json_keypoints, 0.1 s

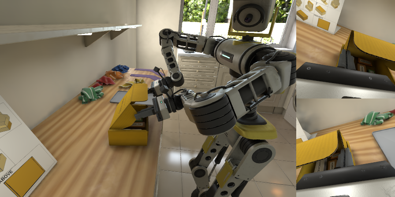R 477 -100 141, 90 -4 -43, -7 -100 -5, 2. L 475 116 140, 94 4 -35, 7 -100 5, 2. Base. Camera 448 740 487, -2 -92 -40, -100 1 2
{"right": {"points": [368.4, -95.1, 192.6, 477.3, -88.6, 141.4, 475.8, -110.5, 140.3]}, "left": {"points": [362.1, 110.6, 181.2, 475.3, 105.0, 140.3, 473.8, 126.8, 139.1]}, "base": [0.0, 0.0, 0.000]}

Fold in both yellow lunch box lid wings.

{"right": {"points": [368.8, -94.4, 191.9, 477.9, -81.6, 140.4, 475.2, -117.4, 138.4]}, "left": {"points": [362.5, 112.1, 181.0, 475.5, 106.3, 139.7, 474.4, 126.4, 138.8]}}
